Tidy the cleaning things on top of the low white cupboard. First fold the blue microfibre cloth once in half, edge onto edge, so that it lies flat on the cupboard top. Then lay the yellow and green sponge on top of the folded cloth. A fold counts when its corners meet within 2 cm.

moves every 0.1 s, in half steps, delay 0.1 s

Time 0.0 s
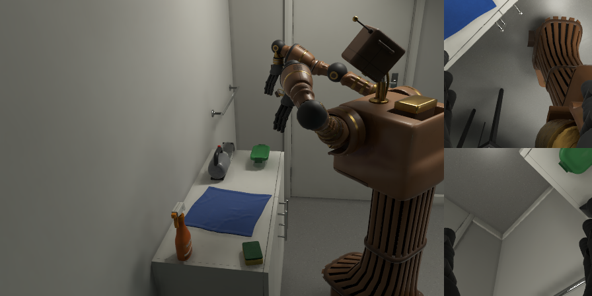C525 R567651756500600500417500444126t500425645i523574647m500574647r477574647e635622712 L564651620500600500583500556126t500576645i523426647m500426647r477426647e567613537

hold
Li500498499r500498499
Li500490495r500490495
Li500486493r500486493
Li500480489r500480489
Li500485491r500485491
Li500487491r500487491
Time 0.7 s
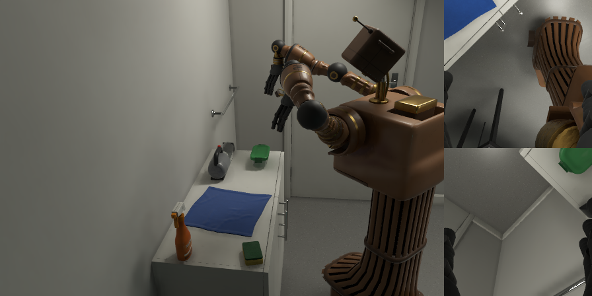C525 R567651756500600500417500444126t500425645i523574647m500574647r477574647e635622712 L564651620500600500583500556126t500576645i523412640m500426647r477412640e567613537

Li500491493r500491493
hold
hold
R500496500 L500498500
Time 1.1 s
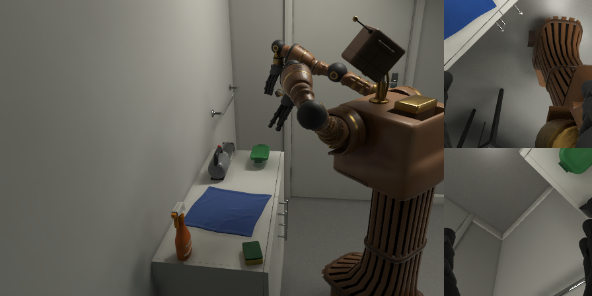C525 R567651756500600500417500444126t500425645i523574647m500574647r477574647e635622712 L564651620500600500583500556126t500576645i523399630m500426647r477399630e567612537

R500490500e500492500 L500492500e500492500
R500484500e502476498 L500482500e498484500
R502474500e500470498 L502474498e498476500
R502468498e500468500 L502468498e500468500
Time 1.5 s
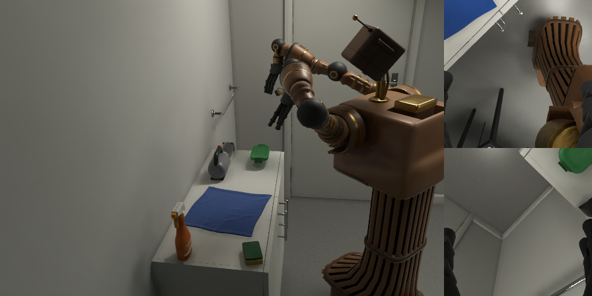C525 R567649756500600500417500444126t500425645i523574647m500574647r477574647e635620712 L564649620500600500583500556126t500576645i523398630m500426647r477398630e567610537

R500460500e498468502 L502460500e504458501
R500452500e498468504 L500452500e508450501
R500448500e500462502 L500446500e516444500
R500450500e500456500 L502450500e510448499
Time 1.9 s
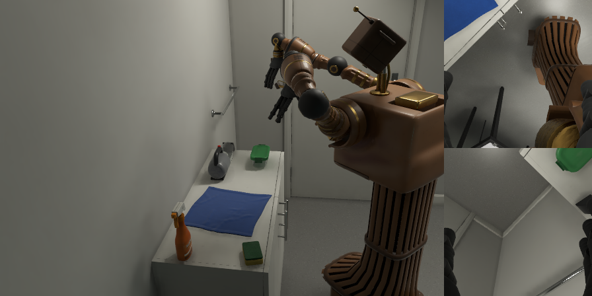C525 R567641755500600500417500444126t500425645i523574647m500574647r477574647e635613713 L564641620500600500583500556126t500576645i523398630m500426647r477398630e568601537

R500452500e500456500 L502454500e502454500
R500452500e500456500 L500454500e500456500
R500454500e500456500 L500456500e500458500
R500452500e500454500 L500454500e502456500
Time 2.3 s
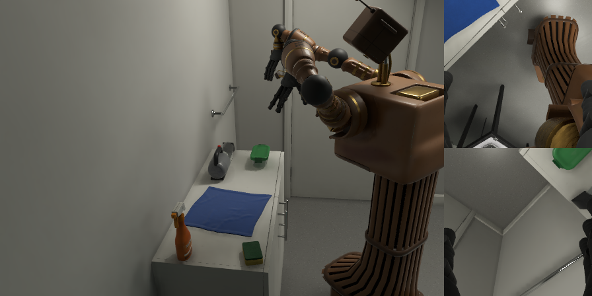C525 R567631755499600500417500444126t500425645i523574647m500574647r477574647e635603713 L564631620500600500583500556126t500576645i523398630m500426647r477398630e570590537

R500454500e500456500 L500454500e502456500
R500454500e500456500 L502454498e502456500
R500454500e500456500 L502454498e502456500
R498454500e500456500 L500454500e502456500
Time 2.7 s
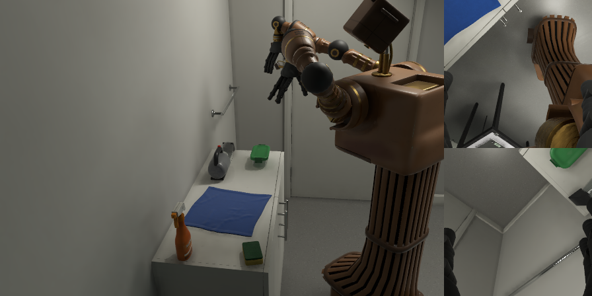C525 R567621755499600500417500444126t500425645i523574647m500574647r477574647e635593713 L564621620500600500583500556126t500576645i523398630m500426647r477398630e570580537

R498454500e500456500 L500454500e500456500
R500454500e500456500 L500454500e500456500
R500452502e500454500 L500454500e500456500
R500452500e500456500 L502456498e500456500
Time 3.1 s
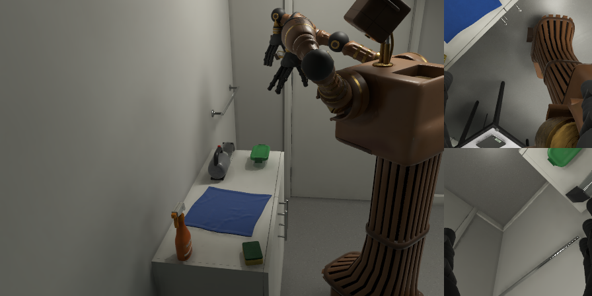C525 R567610755500600500417500444126t500425645i523574647m500574647r477574647e635583713 L564610620500600500583500556126t500576645i523398630m500426647r477398630e570570537

R500454500e500456500 L502456498e500458500
R500456500e500456500 L500456500e498458500
R500454502e502456500 L500454502e502454500
R500452502e502454500 L500454502e506452501
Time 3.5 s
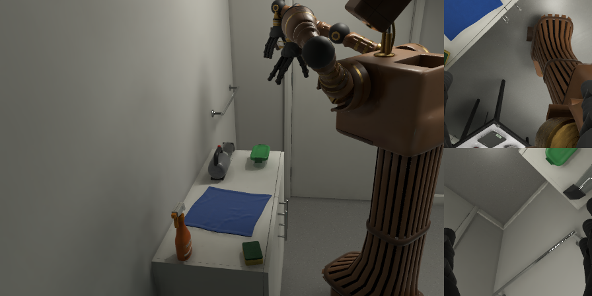C525 R567601755499600500417500444126t500425645i523574647m500574647r477574647e635573713 L565601620500600500583500556126t500576645i523398630m500426647r477398630e570561537

R502452502e500454500 L500454500e502454500
R500456498e500456500 L502456498e496460499
R498456498e500458500 L502456498e496460499
R498454500e500456500 L500456498e500458500
